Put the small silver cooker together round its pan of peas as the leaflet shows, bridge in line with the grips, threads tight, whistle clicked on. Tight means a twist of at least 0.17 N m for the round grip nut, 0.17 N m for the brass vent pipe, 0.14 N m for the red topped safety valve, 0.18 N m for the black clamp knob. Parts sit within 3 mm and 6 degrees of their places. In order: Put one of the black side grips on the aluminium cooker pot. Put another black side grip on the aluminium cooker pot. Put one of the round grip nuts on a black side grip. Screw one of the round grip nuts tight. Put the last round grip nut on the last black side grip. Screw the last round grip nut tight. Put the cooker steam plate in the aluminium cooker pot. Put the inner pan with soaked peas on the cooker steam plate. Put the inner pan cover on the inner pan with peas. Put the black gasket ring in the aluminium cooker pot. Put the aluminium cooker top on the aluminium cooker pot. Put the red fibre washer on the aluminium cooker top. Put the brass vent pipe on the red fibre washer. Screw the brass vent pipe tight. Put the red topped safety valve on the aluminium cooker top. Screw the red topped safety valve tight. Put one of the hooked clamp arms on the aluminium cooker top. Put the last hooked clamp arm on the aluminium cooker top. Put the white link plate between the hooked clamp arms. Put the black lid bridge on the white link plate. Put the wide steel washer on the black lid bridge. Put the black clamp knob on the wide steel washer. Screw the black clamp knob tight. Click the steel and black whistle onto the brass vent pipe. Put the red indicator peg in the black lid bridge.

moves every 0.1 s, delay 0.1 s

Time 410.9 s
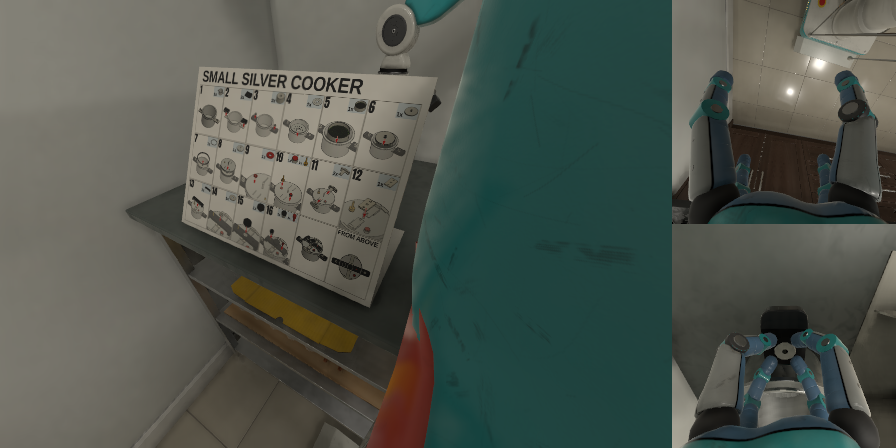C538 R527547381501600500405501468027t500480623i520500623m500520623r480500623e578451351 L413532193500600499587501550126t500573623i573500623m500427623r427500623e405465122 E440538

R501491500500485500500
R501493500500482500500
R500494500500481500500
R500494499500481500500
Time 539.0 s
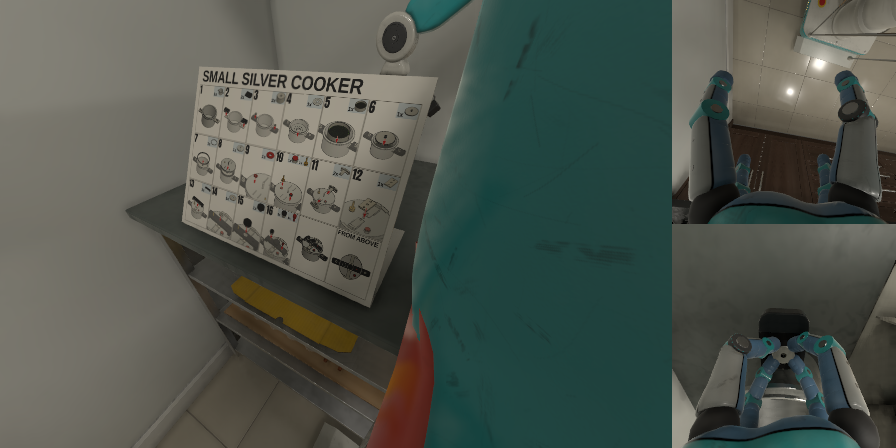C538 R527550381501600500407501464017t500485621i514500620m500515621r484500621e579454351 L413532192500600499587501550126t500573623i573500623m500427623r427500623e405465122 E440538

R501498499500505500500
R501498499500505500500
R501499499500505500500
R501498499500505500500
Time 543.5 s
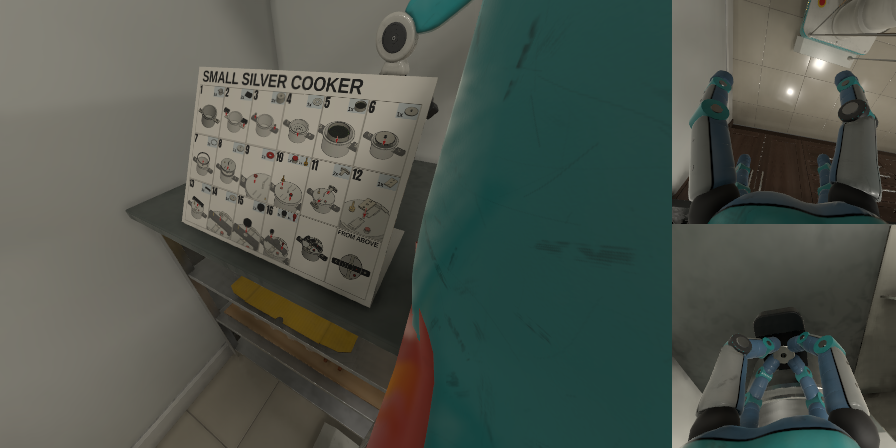C538 R527550381501600500401501485016t500485621i514500620m500515621r485500621e579454351 L413532192500600499587501550126t500573623i573500623m500427623r427500623e405465122 E440538

Ri474501482m498473480r529501479
Ri474501482m498472480r529501479
Ri474501482m498473480r529501479
Ri474501482m498473481r529501479
Ri474501482m498473481r529501479
Ri474501482m498473481r529501479
Ri474501482m498473481r529501479
Ri474501482m498473481r529501479
Rt500516490i474501482m498473481r529501479
Ri474501482m498473481r529501479
Ri474501482m498473481r529501479
Ri474501482m498473481r529501479
Ri474501482m498473481r529501479
Ri474501482m498473481r529501479
Ri474501482m498473481r529501479
Ri474501482m498473481r529501479
Ri474501482m498473481
Ri474501482m498473481
Ri474501482m498473481
Ri474501482m498473481
Rm498473481
Rm498473481
Rm498473481
Rm498473481
Rm498473481
Rm498473481
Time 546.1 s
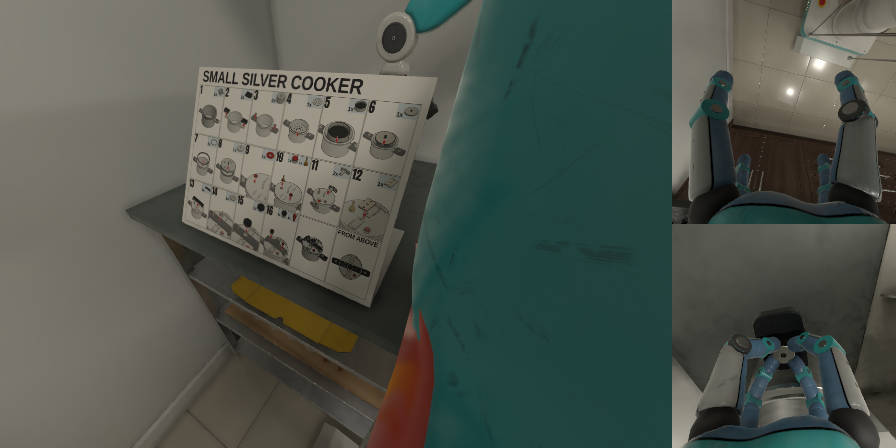C538 R527550381501600500401501486017t500485621i514500620m500515621r485500621e579455352 L413532193500600499587501550126t500573623i573500623m500427623r427500623e405465122 E440538

Rm497473481
Rm497473481
Rm497473481
Rm497473481
Rm497473481
Rm497473481
Rm497473481
Rm497473481
Rm497473481
Rm497473481
Rm497473481
Rm497473481
Rm497473481
Rm497473481
Rm497473481
Rm497473481
Rm497473481
Rm497473481
Rt499516491m497473481
Rt499516491m497473481
Rm497473481
Rt499516490m497473480r529501478
Rt499516490m497473480
Rt499514492i478500486m498476484r526500482
Rt500506497i490500495m499489495r512500494
Rt500499500i500500501m500501500r500500501
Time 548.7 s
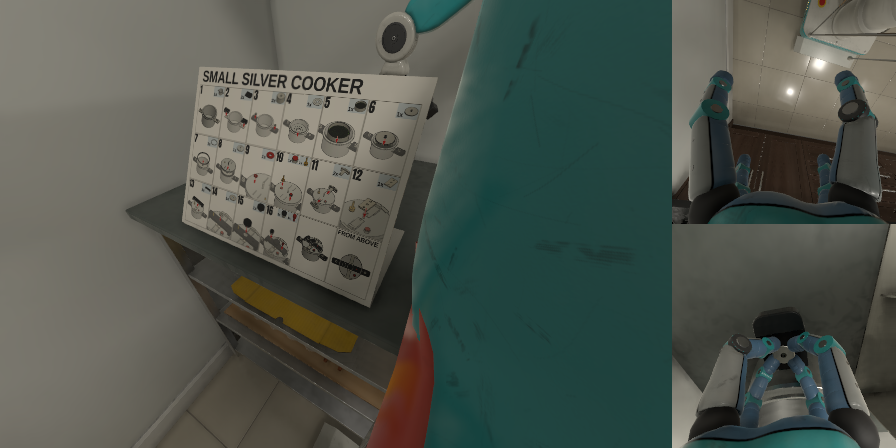C538 R527550381501600500401501486017t500485621i515500621m500515621r485500621e579455352 L413532193500600499587501550126t500573623i573500623m500427623r427500623e405465122 E440538

Ri501500500r499500500
hold
Ri499500499r501500499
hold
Rm500498500
R500494500i498500499m500497499r502500499
R500486500
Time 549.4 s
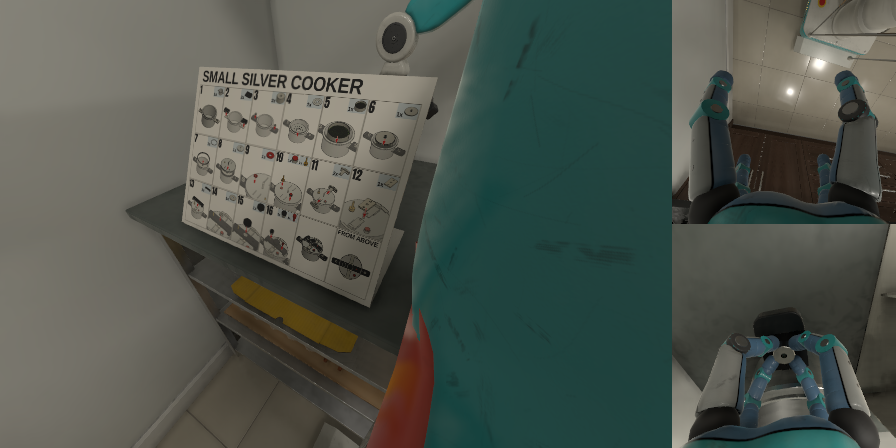C538 R527551381501600500401501486021t500484621i516500621m500517621r483500621e579455352 L413532193500600499587501550126t500573623i573500623m500427623r427500623e405465122 E440538

R498475501500502500500r503500499
R496466502500503500500i499500500r501500500
R491466504500507500500t500498501i503500501m500503501r498500501
R486470505500511501500t500497502i504500502m500504502r496500502
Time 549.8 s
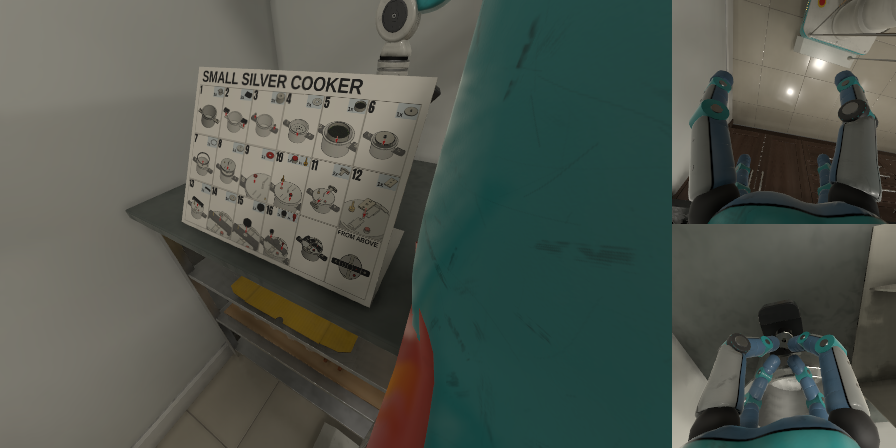C538 R526540382501600500401501490018t500484621i515500620m500515620r484500621e578446349 L413532192500600499587501550126t500573623i573500623m500427623r427500623e405465122 E440538

R484474506499513501500t500496502i505500502m500505502r496500502
R484477507499514500500
R487482507500512500500m500502501r498500501
R490487505500509500500
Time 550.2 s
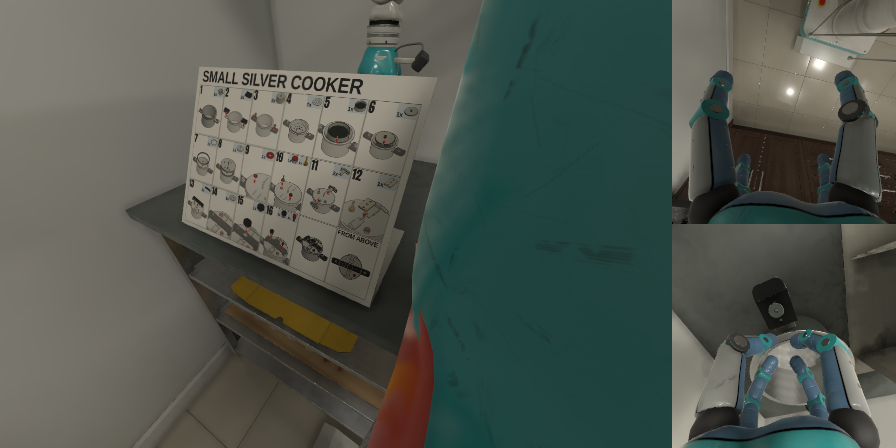C538 R519529384500600499400501509026t500480623i519500622m500519622r481500623e578449351 L413532193500600499587501550126t500573623i573500623m500427623r427500623e405465122 E440538

R494492502500505500500t500499500i501500501m500501501
hold
hold
hold
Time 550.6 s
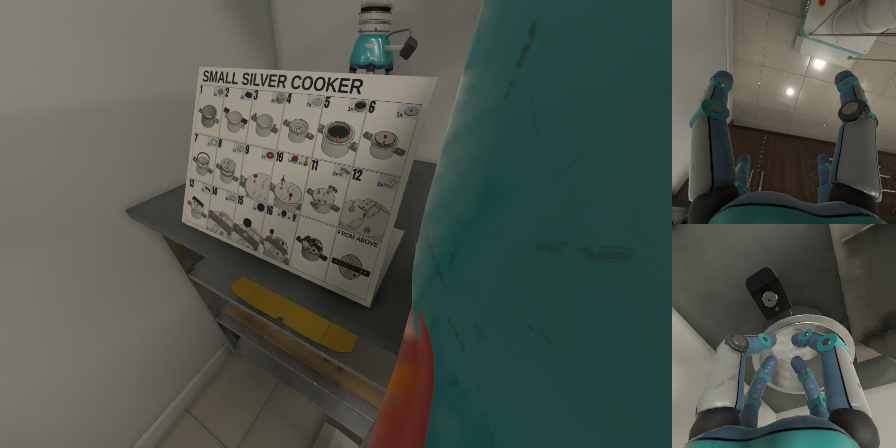C538 R517527385500600499401501516028t500479623i521500623m500521623r480500623e577450351 L414532192500600499587501550126t500573623i573500623m500427623r427500623e405465122 E440538

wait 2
B498500500
B493500500
B487500500
B480500502
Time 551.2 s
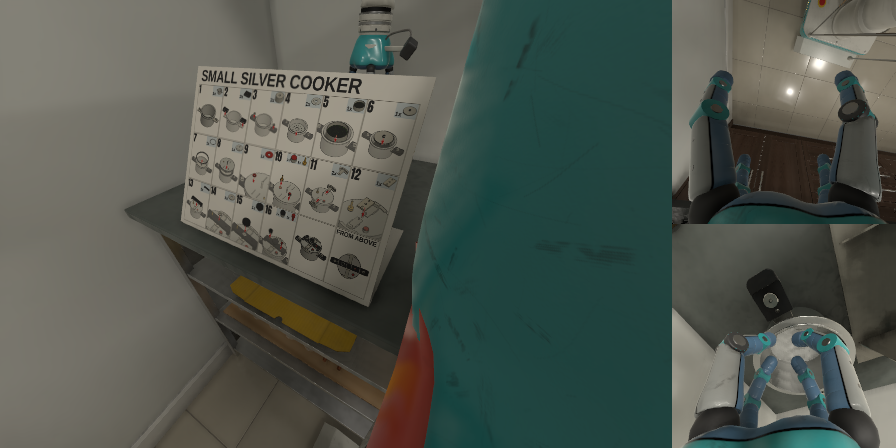C538 R517526386501600499401501515028t500479623i521500623m500521623r480500623e578449351 L414531192500600499586501550126t500573623i573500623m500427623r427500623e407463121 E440538

B474499505
L502499499 B469499507
B463499507
B458498508
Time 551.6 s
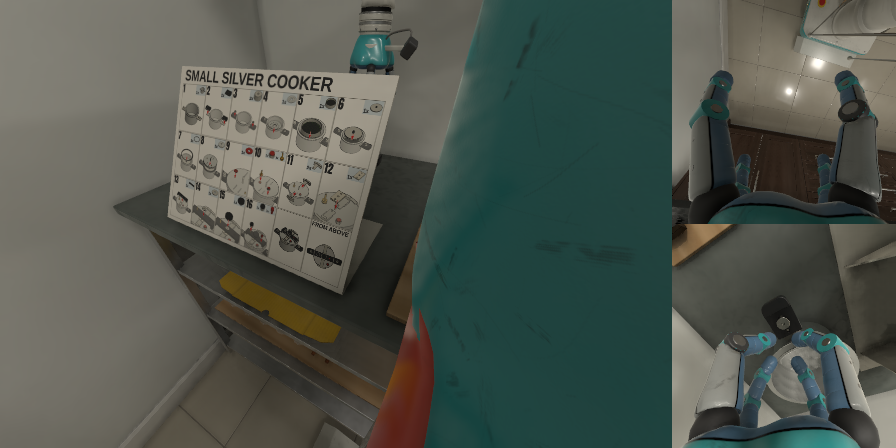C538 R519527385501600499401501515028t500479623i521500623m500521623r480500623e579450351 L417532191500600499586501550126t500573623i573500623m500427623r427500623e409465120 E440538

B453498508
B448498506
B443498506
B440498505
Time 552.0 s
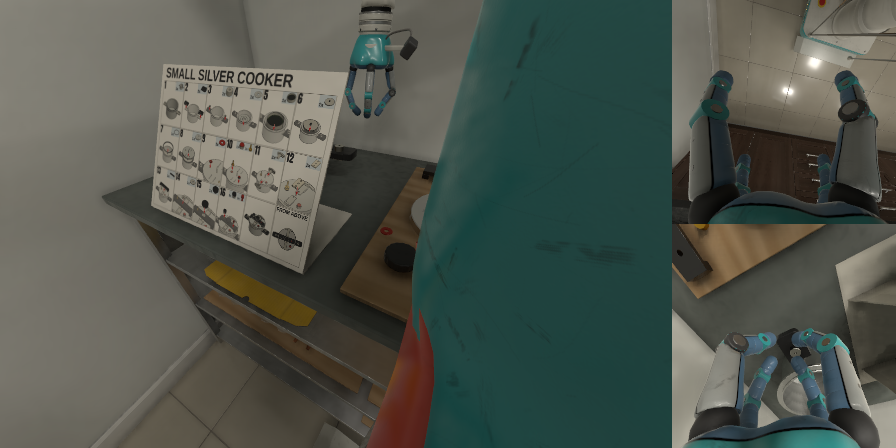C538 R521529387501600499401501515028t500479623i521500623m500521623r480500623e581452352 L418534194500600499587501550126t500573623i573500623m500427623r427500623e410467123 E440538

B437499504
B433499503
B431499503
B429499503
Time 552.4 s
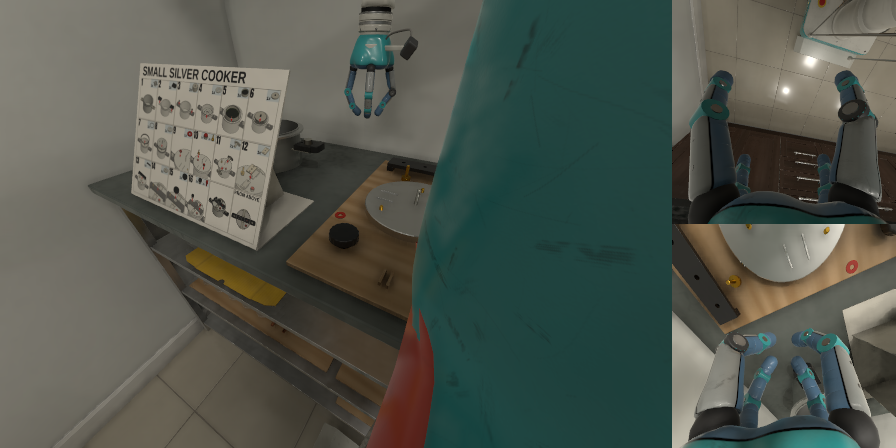C538 R520527383501600499401501515028t500479623i521500623m500521623r480500623e581451349 L418532189500600499586501550126t500573623i573500623m500427623r427500623e410465119 E440538

B428499503
B427499502
B427499502
B426499502
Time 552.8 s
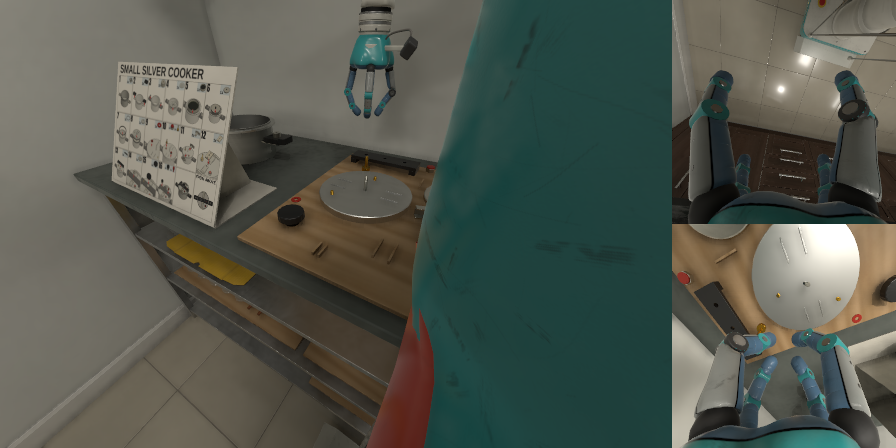C538 R521524382501600499401501514028t500479623i521500623m500521623r480500623e581448348 L420530187500600499586501551126t500573623i573500623m500427623r427500623e413462117 E440538

B427500501
B429500501
B431500501
B433500502
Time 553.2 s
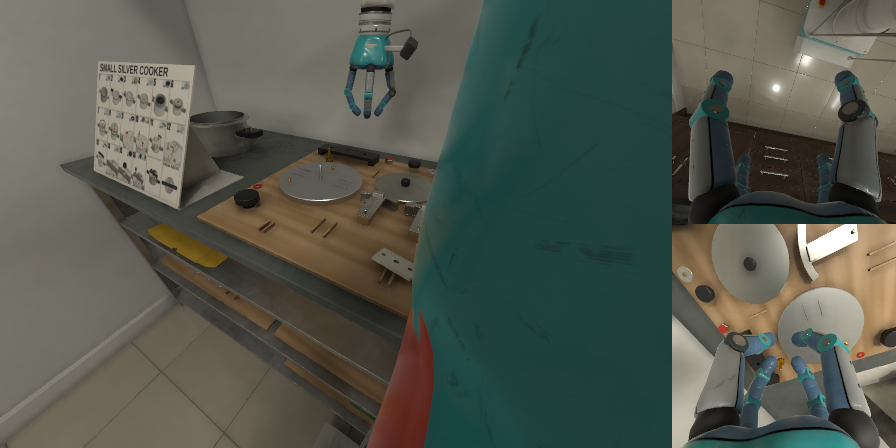C538 R517529383500600499401500515028t500479623i521500623m500521623r480500623e578452350 L416534190499600499586501551126t500573623i573500623m500427623r427500623e408467119 E440538

B435500502
B439500503
B443500503
B447500502
